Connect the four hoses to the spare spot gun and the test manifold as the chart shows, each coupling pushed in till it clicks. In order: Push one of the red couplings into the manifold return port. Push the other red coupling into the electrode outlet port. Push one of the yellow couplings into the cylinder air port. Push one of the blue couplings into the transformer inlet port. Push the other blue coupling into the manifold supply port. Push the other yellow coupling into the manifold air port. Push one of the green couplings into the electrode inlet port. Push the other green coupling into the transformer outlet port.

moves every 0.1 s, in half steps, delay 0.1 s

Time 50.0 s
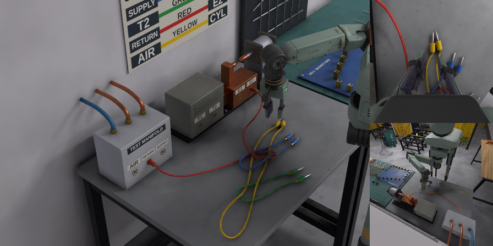C537 R569793649509598515587500451026e651729666

R474562480e458554528
R491552493e483540516
R502532500
R506512503
R513502511
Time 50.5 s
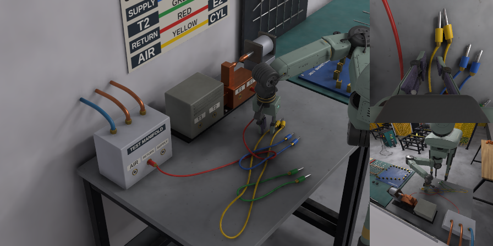C537 R564806645509598515587500451024e642738671

R522500518
R530500523
R532500525
R526500522
R520500518
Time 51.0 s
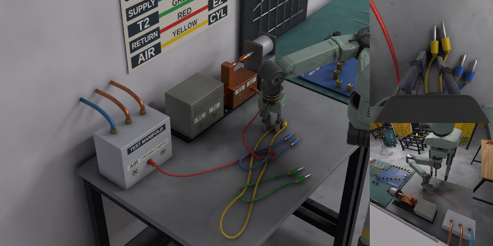C537 R571806650508598515587500452024e652739669

R511500511
hold
hold
R500500500500498500476
hold
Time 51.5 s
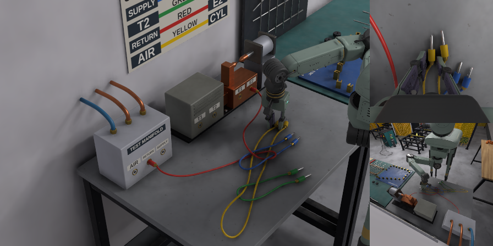C537 R573806652509598515587500452024e654739668

hold
hold
hold
hold
hold
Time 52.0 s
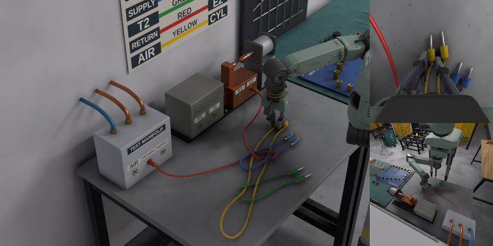C537 R573806652508598516588500452015e654739668

hold
R500498500
R500490500
R498478500
R498458500
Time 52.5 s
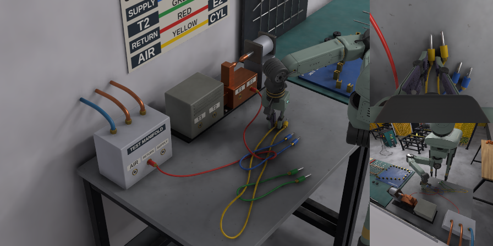C537 R573806652508598516588500452015e654739668

R500438500
R502430500
R500434500
R500456500
hold
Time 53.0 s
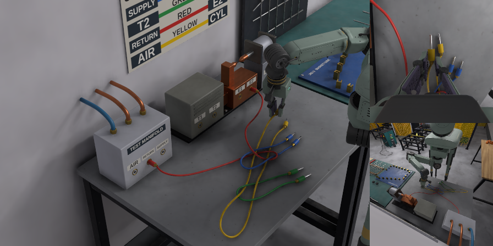C537 R573791652508598516588500452015e655732666

hold
hold
hold
R507486515500492500500
R517474533500482500500
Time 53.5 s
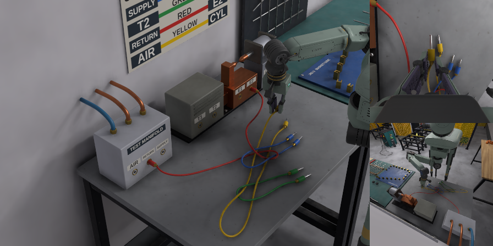C537 R573789652508598515588500452015e655731666

R527462552500468500500
R534458567502454500500
R540464583502444500500e562514478
R545476590502438500500e566512472
R547490592504434500500e558528477
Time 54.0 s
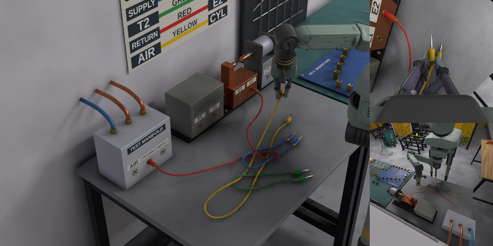C537 R580780667503598518598500483015e667735662

R547504592504432500500e555548483
R544520588504432500500
R540538585504432500500
R533556577504436500500
R521566572502442500500
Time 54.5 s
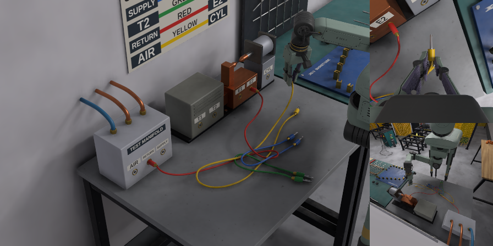C537 R591783690492598518591501540015e680747658

R498556562502450500500
R477542556502460500500
R464526546502476500500
R465516535
R478506520
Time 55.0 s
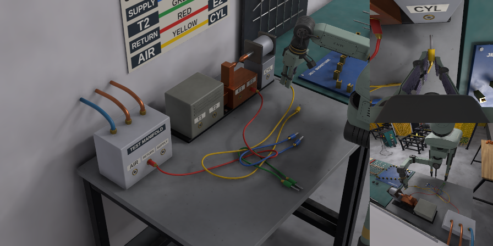C537 R589795706485598513569501572015e678758661

hold
hold
R500500500502500500500
hold
hold
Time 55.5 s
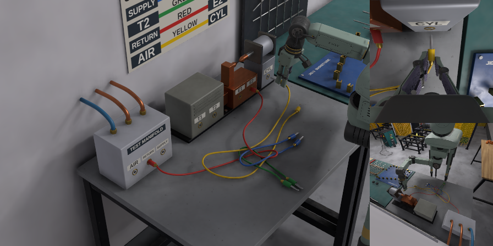C537 R586796708485598514569500573015e675758663

R496498500500498500500
R492496503498496500500
R488498505
R489500507
R489500509
